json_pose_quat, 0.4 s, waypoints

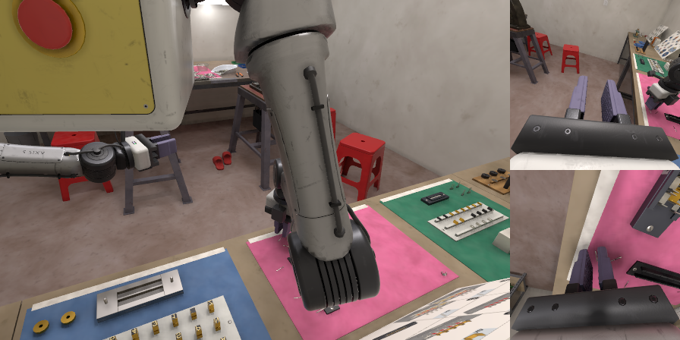R 232 -343 31, 0 0 -100, -64 -77 0, 12. L 371 -43 221, 56 -83 0, -83 -56 0, 24. Base. Camera -339 -189 554, 86 -11 -51, -10 -99 3
{"right": {"position": [0.232, -0.343, 0.031], "rotation": [0.001, -0.940, 0.340, 0.000], "gripper": 0.012}, "left": {"position": [0.371, -0.043, 0.221], "rotation": [0.333, 0.623, -0.334, 0.624], "gripper": 0.024}, "base": [0.000, 0.000, 0.000]}

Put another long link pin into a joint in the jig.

{"right": {"position": [0.232, -0.344, 0.013], "rotation": [0.001, -0.932, 0.363, -0.001]}}
